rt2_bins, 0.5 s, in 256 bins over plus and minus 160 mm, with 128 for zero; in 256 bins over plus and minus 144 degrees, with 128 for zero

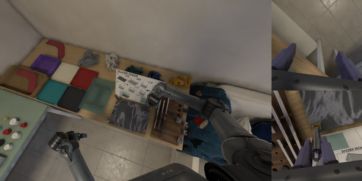R 373 -192 149, 0 0 -100, 63 78 0, 24. L 305 395 162, 0 0 -100, 0 100 0, 94. Base. Head -17 68. Camera 215 -17 986, 37 -11 -92, -30 -96 0

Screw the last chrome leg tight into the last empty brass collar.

0 128 128 128 128 128 128 150 128 128 128 128 128 128 0 128 128 128 128 128
